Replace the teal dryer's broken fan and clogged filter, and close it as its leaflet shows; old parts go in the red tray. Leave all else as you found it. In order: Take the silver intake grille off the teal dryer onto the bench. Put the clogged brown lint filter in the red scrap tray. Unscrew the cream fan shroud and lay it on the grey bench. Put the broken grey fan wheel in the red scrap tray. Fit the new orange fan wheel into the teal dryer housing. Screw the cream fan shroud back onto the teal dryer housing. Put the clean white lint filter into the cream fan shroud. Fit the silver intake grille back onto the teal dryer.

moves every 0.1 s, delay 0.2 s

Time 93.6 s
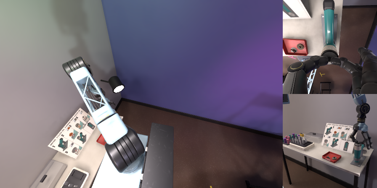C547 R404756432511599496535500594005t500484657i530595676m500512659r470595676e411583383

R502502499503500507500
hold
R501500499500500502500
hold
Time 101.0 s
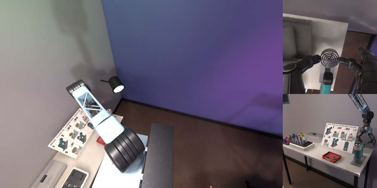C547 R350772447500600501521499598051t500461665i530594676m500535663r470598675e397623380

R546468488
R555476486497500500500
R555478485495500500500
R555478486494500500500
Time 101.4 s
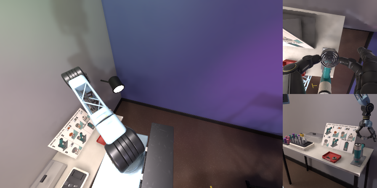C547 R364756443500600501521499598051t500461665i530594676m500535663r470598675e402598381

R554477486494500500500
R555477486494500501500
R554480487494500501500t500517494m500477492r500499500
R549493488493500500500
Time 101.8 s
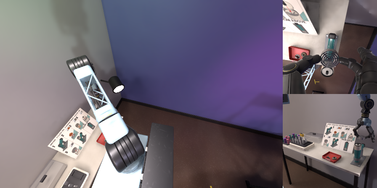C547 R386747437498600495521506598051t500461665i530594676m500535663r470598675e415582386

R541508490494500500500
R524518494496500500500r500497501
R510518498
R501513499
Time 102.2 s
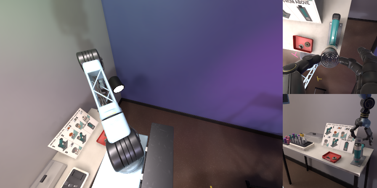C547 R404746433497599487521513597051t500461665i530594676m500536663r470597675e429574391

R500508499
hold
hold
hold
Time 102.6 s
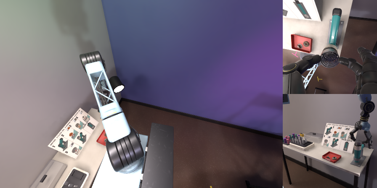C547 R405751432497599487521514597051t500461665i530594676m500536663r470595676e430579394

R499500500
hold
R500501500
R500503500502500500500
R500505500503500499500t500517493m500478493
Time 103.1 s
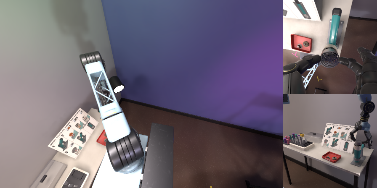C547 R405751432497599487521514597051t500461665i530594676m500536663r470595676e430579394

R500507499
R500506499
R500503498
R499499497
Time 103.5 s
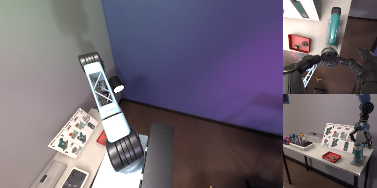C547 R405752432498599489521511597051t500462664i530594676m500536664r470595676e428580393

R499499495
R499500496501500500500m500476491
R499502497502500500500
R499503497504500499500
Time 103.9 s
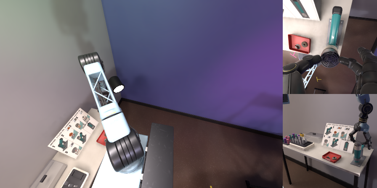C547 R405753432498599489521511597051t500463664i530594676m500537664r470595676e428580393

R499504496506500498500
R499505497507500498500
R500505497507500498500
R500505498506500499500
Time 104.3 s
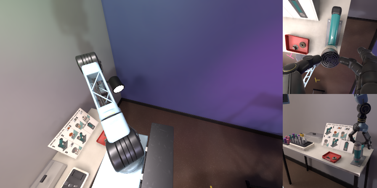C547 R405754431499600495521505598051t500463664i530594676m500537664r470595676e425579391

R500506500
hold
hold
Rm500477494
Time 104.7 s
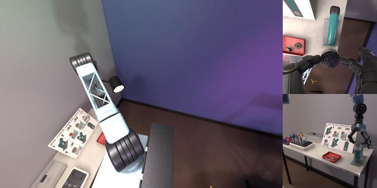C547 R405755431501600503521497598051t500463663i530594676m500537663r470594676e420578388

hold
hold
R500501500t500512496m500483496
R500499500t500508498i500499500m500487497
R500497500t500506499m500490498
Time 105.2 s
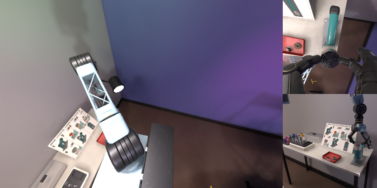C547 R405755431501600503521497598051t500462663i530594676m500536663r470595676e420579388

R500496500t500504500m500492498
R500496500t500503500i500501500m500494499
R500496500t500503500i500503499m500495499r500501499
Rt500502499i500505498m500496498r500504498
